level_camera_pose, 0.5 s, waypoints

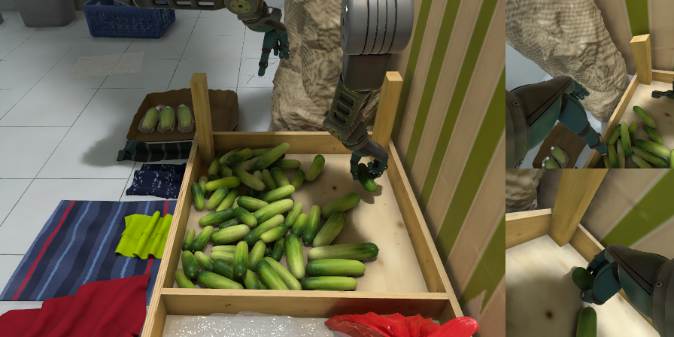R 290 710 845, -5 100 -1, 98 5 22, 30, tips 16 23 124, 24 69 125, 7 68 125, -10 41 63. L 43 429 962, 0 100 0, -54 0 -84, 96, tips 15 12 123, 21 -106 124, 4 -106 125, -13 -107 122. Base. Camera 790, -2 63 78, 100 3 0
R572677461495600499598505522030t500500500i500500500m500500500r500500500 L511607491500600500446500416096t500500500i500500500m500500500r500500500 B500500500

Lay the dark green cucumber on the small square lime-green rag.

R566654460495600499598505522015t501518495i499490498m499490496r500501495
